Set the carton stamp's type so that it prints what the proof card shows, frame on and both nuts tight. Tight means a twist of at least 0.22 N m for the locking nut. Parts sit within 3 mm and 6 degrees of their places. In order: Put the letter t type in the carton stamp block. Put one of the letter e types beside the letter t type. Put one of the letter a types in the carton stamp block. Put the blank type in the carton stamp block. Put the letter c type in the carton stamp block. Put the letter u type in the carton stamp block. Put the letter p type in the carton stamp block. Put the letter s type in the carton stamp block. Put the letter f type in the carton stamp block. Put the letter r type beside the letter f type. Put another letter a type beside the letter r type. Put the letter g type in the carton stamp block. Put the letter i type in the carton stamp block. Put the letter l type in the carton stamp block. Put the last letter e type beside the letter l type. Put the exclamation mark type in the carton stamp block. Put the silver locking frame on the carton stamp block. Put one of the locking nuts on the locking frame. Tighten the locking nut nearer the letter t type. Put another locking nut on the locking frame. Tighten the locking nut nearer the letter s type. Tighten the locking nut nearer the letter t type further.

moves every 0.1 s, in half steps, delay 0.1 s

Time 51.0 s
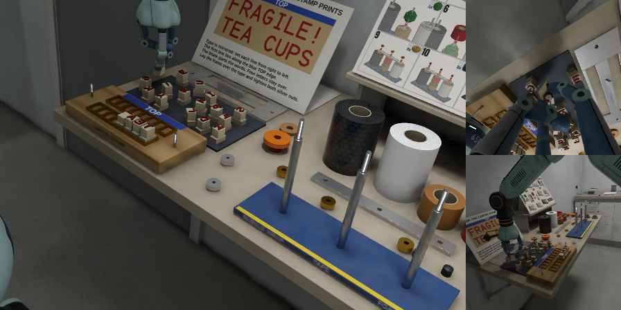C534 R474627528500600499599500485027t500528602i517509648m485508646e441520463

R489490448491422501500
R484496436491406501500
R483500428491394503500
R482500423487386507500
R482500423485386508500
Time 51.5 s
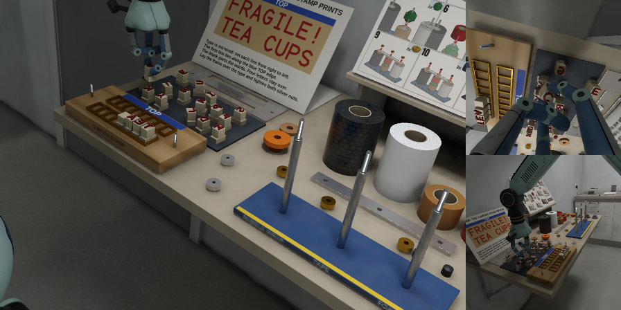C534 R470626511502600492578504563027t500528602i517509648m485508646e438512455

R482500423484386510500
R481500425485388514500
R483498426485390516500
R485500426485392516500
R483500432485398516500
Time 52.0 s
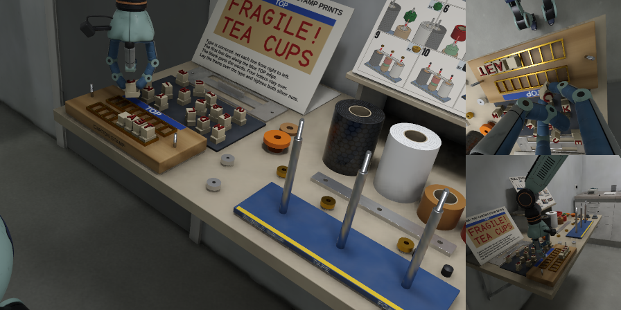C534 R465625491504598482483519597027t500528602i517509648m485508646e434505446

R484502443486414517500
R489504455490432514500
R493506469493454510500
R495508482494472506500
R499506491
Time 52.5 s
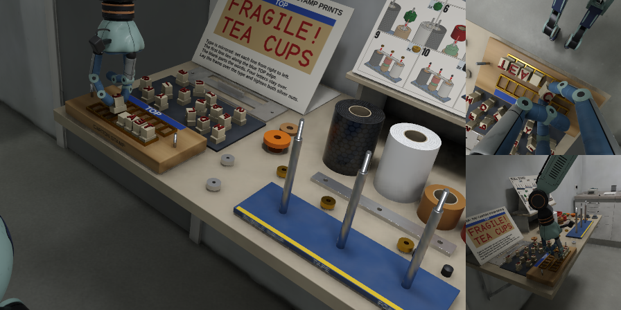C534 R462626478505597476427520565027t500528602i517509648m485508646e431501441

hold
R500500500500500500500
hold
R500500500497498501500
R502504501492494506500
R504508501486490512500
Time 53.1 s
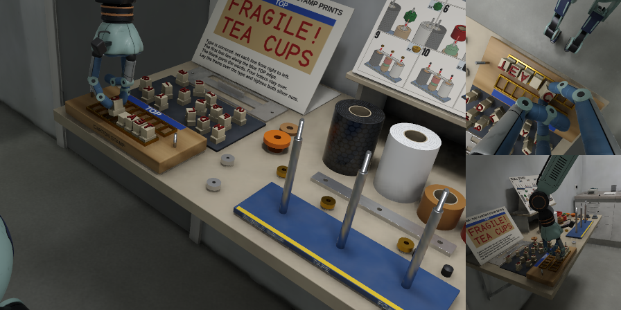C534 R461627477505596474424520562027t500528602i517509648m485508646e432502442

R504510499486492512500
R504508499492496506500
R503506499
R501506498
R498504499
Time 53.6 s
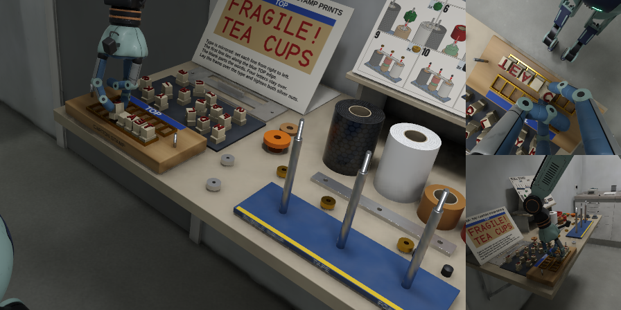C534 R462629477500594466420520556027t500528602i517509648m485508646e435505447

R497502503
R496502505
R499502504
R501500504
hold
